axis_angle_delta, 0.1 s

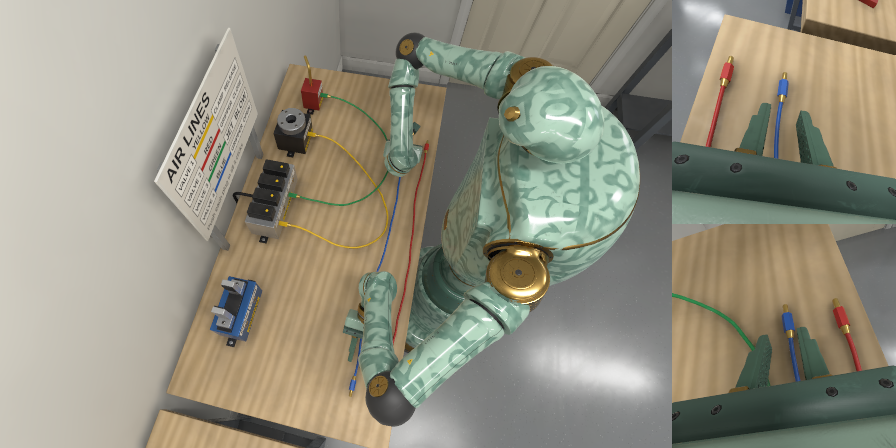R 305 -283 45, 0 -74 -67, -100 0 -1, 30. L 307 405 57, 5 74 -67, 100 -5 2, 30. Base. Camera 300 517 1147, 13 -39 -91, -97 -24 -4

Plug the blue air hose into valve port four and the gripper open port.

right position: -0.1 -0.8 -0.2; rotation: 0.65 0.76 0.00 0.5; gripper: 2.4
left position: 0.0 1.1 -0.3; rotation: -0.01 0.05 1.00 0.5; gripper: 2.4
base: 0.0 0.0 0.0
